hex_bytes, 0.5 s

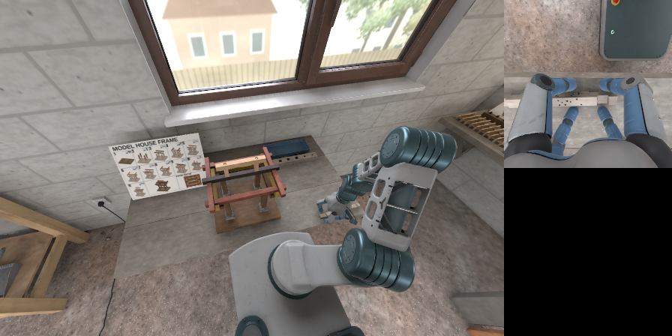R 390 806 345, 0 100 0, -86 0 51, 60, tips 0 -40 157, 40 0 157, 0 39 157, -39 0 157. Base. Head -14 52. Camera 828, 0 78 62, 100 0 0

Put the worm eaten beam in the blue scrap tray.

68569C8137FC8037A09F4800800800800800800800800800800800800800800800800800
